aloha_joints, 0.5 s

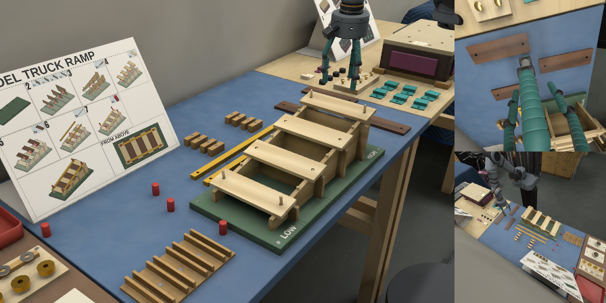R joints -23 25 32 134 -13 16 62, 476 42 83, 0 -4 -100, -86 -51 2, 87. Torso joints 830. Base. Camera -75 1241 572, 55 -67 -50, -77 -64 0
[-0.405, 0.438, 0.554, 2.346, -0.225, 0.278, 1.080, 0.68, 0.830, 0.000, 0.000, 0.000]

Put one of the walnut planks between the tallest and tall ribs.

[-0.227, 0.400, 0.772, 2.225, -0.006, 0.155, 0.788, 0.68, 0.830, 0.000, 0.000, 0.000]
